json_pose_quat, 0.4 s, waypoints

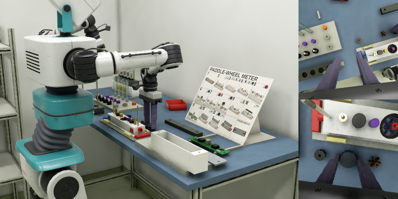R 444 -34 24, 0 0 -100, 4 100 0, 47. L 373 262 250, 33 -6 -94, -18 -98 0, 44. Base. Camera -457 -1385 550, 54 81 -24, 83 -55 -1
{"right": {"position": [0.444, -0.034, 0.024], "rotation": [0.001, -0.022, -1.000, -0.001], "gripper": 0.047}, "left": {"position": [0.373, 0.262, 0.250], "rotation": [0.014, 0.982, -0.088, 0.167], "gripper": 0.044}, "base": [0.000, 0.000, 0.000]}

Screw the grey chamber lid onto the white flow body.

{"right": {"position": [0.437, -0.026, 0.094], "gripper": 0.040}}
